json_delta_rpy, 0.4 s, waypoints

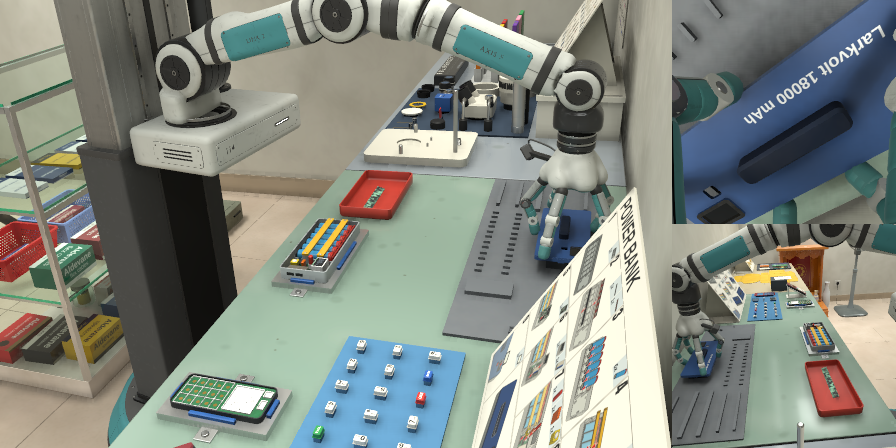R 787 64 801, 0 0 -100, 99 16 0, 88, tips 0 -53 147, 100 -32 140, 30 42 147, -30 42 146, -100 -32 139. Base. Camera 972 -1015 1343, -46 77 -44, 87 48 -7

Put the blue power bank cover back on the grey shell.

{"arm": {"position": {"x": -28.3, "y": -10.6, "z": 36.1}, "grip": 0.47, "thumb": {"thumb_x": 0.0, "thumb_y": 13.2, "thumb_z": -2.2}, "index": {"index_x": -1.6, "index_y": 0.5, "index_z": 0.7}, "middle": {"middle_x": -3.6, "middle_y": -9.8, "middle_z": -1.5}, "ring": {"ring_x": 2.9, "ring_y": -9.9, "ring_z": -0.9}, "little": {"little_x": 6.6, "little_y": 1.9, "little_z": 3.7}}}
